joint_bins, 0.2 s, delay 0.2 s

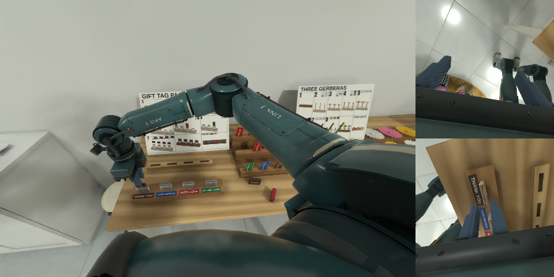R joints 93 5 -104 82 -84 77 9, 443 46 115, -2 1 -100, 92 -38 -2, 19. L joints 84 85 -76 120 94 -98 36, 352 379 212, 0 0 -100, 0 -100 0, 110. Torso joints 383. Base. Head -28 42. Camera 103 -38 537, 65 -35 -67, -47 -88 0

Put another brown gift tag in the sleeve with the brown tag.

132 158 125 159 123 126 129 44 128 128 128 128 128 128 128 255 128 128 128 128 128 128
